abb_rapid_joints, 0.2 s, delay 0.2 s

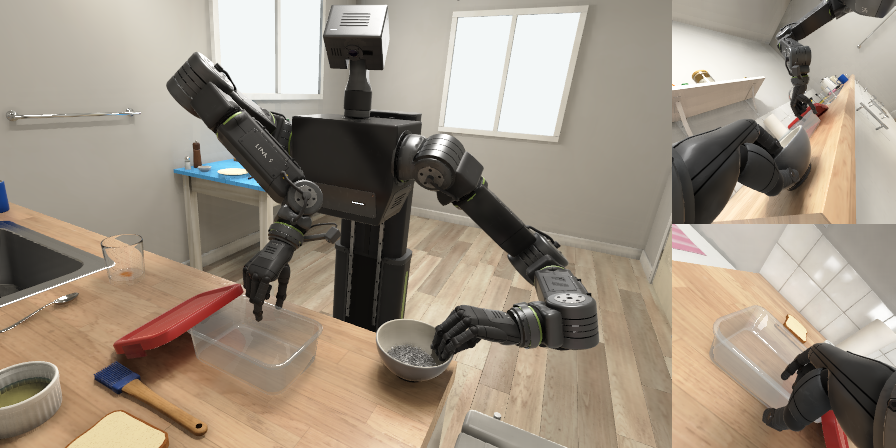R joints 119 0 -126 118 58 -67 130, 440 49 52, 10 0 -99, 99 0 10, 27, tips 13 12 105, 13 66 105, 5 37 62, -8 34 55, -18 33 50. L joints -29 44 33 110 126 -70 -77, 359 329 36, 33 -58 -75, -37 65 -66, 0, tips 14 -29 104, 17 -43 106, 4 -41 103, -10 -39 102, -23 -49 92. Torso joints 730. Camera 908 433 421, -83 -46 -33, -50 87 4
T_ROB_R: MoveAbsJ [118.7,-0.3,-125.8,118.2,58.2,-67.3,129.6], vmax, fine, tool0;
T_ROB_R: g_MoveTo 26.6;
T_ROB_R: Set_thumb [12.7,12.1,104.6];
T_ROB_R: Set_index [13.0,66.1,105.3];
T_ROB_R: Set_middle [5.4,36.5,62.4];
T_ROB_R: Set_ring [-8.5,34.0,55.4];
T_ROB_R: Set_little [-18.1,32.7,50.2];
T_ROB_L: MoveAbsJ [-29.2,43.8,33.0,109.6,126.1,-70.3,-77.5], vmax, fine, tool0;
T_ROB_L: g_MoveTo 0.5;
T_ROB_L: Set_thumb [14.2,-28.9,104.1];
T_ROB_L: Set_index [17.1,-43.3,105.6];
T_ROB_L: Set_middle [4.4,-40.5,102.6];
T_ROB_L: Set_ring [-9.8,-39.4,102.1];
T_ROB_L: Set_little [-22.8,-49.2,91.5];
Set_torso [729.8];

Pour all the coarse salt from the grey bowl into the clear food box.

T_ROB_R: g_MoveTo 26.3;
T_ROB_R: Set_thumb [12.8,11.7,104.5];
T_ROB_R: Set_index [13.0,66.2,105.3];
T_ROB_R: Set_middle [5.7,36.5,62.5];
T_ROB_R: Set_ring [-8.5,34.4,55.4];
T_ROB_R: Set_little [-17.7,33.4,50.3];
T_ROB_L: MoveAbsJ [-29.3,43.8,33.3,109.8,126.3,-70.4,-77.4], vmax, fine, tool0;
T_ROB_L: g_MoveTo 0.0;
T_ROB_L: Set_thumb [17.9,-65.3,82.7];
T_ROB_L: Set_index [15.6,-21.6,93.8];
T_ROB_L: Set_middle [4.3,-36.6,100.6];
T_ROB_L: Set_ring [-9.9,-35.6,99.2];
T_ROB_L: Set_little [-23.1,-47.3,90.7];
